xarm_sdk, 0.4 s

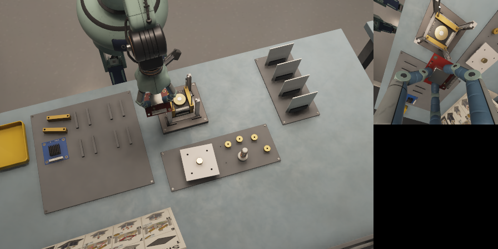R 404 5 159, 1 -1 -100, 100 -1 1, 29, tips 0 -16 145, 23 12 146, -23 12 146. Base. Camera 934 -64 1136, -39 12 -91, 29 96 0
arm.set_servo_cartesian([403.9, 5.1, 158.6, 179.4, 0.4, 89.7])
arm.set_gripper_position(175)
arm.move_thumb(0.0, -15.8, 145.2)
arm.move_index(23.2, 12.4, 146.2)
arm.move_middle(-23.0, 11.8, 146.4)
base.move(0.0, 0.0, 0.0)

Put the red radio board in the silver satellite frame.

arm.set_servo_cartesian([373.5, 74.4, 155.1, 179.8, -0.1, 89.7])
arm.set_gripper_position(86)
arm.move_thumb(0.0, -7.4, 141.4)
arm.move_index(4.5, 5.8, 138.1)
arm.move_middle(-4.0, 5.7, 138.4)
base.move(-0.1, 0.1, 0.0)
